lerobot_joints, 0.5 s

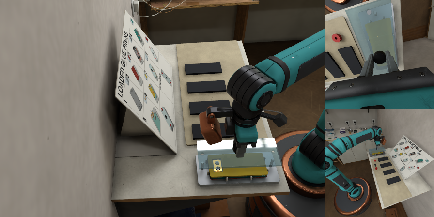R joints -52 -7 98 0 89 32, 387 408 96, 0 0 -100, -33 94 0, 31. Camera 380 974 832, 25 -64 -73, -95 -31 -5
{"j1.pos": -51.5, "j2.pos": -7.1, "j3.pos": 98.1, "j4.pos": -0.3, "j5.pos": 88.9, "j6.pos": 32.3, "grip.pos": 28}

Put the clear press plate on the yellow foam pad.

{"j1.pos": -52.5, "j2.pos": -6.5, "j3.pos": 98.9, "j4.pos": 0.1, "j5.pos": 87.5, "j6.pos": 33.1, "grip.pos": 19}
